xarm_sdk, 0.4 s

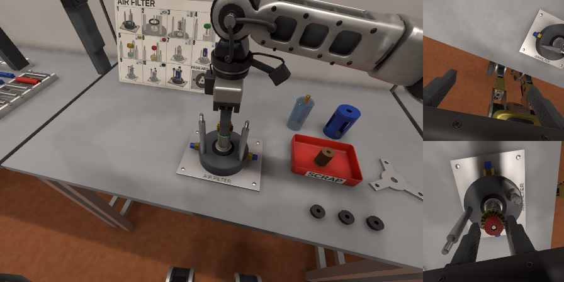R 416 0 142, -1 1 -100, -100 5 1, 42. L 331 229 314, 0 0 -100, 0 -100 0, 110. Base. Head 5 50. Camera 117 7 427, 64 6 -77, 9 -100 0
right.set_servo_cartesian([416.3, 0.1, 142.0, 179.6, 0.6, -92.9])
right.set_gripper_position(325)
left.set_servo_cartesian([331.4, 229.4, 313.7, 180.0, 0.0, 0.0])
left.set_gripper_position(850)
base.move(0.0, 0.0, 0.0)
head.move(4.9, 50.0)

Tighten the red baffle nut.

right.set_servo_cartesian([416.2, 0.2, 141.9, 179.5, 0.6, -93.1])
right.set_gripper_position(294)
left.set_servo_cartesian([331.4, 229.5, 313.9, 179.9, 0.0, 0.0])
head.move(4.9, 49.9)
